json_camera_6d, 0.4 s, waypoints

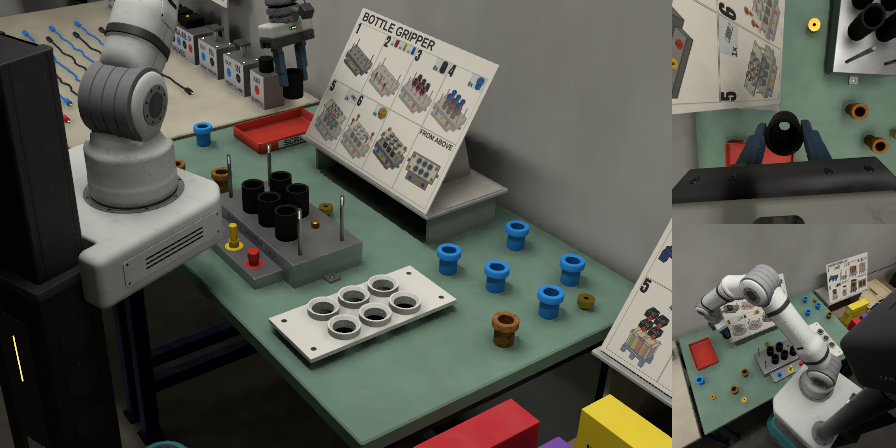R -91 -311 1937, 13 92 36, -74 33 -58, 43. Base. Camera 1731, 1 -87 -50
{"arm": {"position": [-0.091, -0.311, 1.937], "rotation": [0.657, 0.191, -0.730, -0.742, 0.333, -0.581], "gripper": 0.043}, "base": [0.000, 0.000, 0.000]}

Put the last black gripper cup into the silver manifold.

{"arm": {"position": [-0.069, -0.224, 1.816], "rotation": [0.343, 0.281, -0.896, -0.937, 0.168, -0.306], "gripper": 0.033}, "base": [0.000, 0.000, 0.000]}
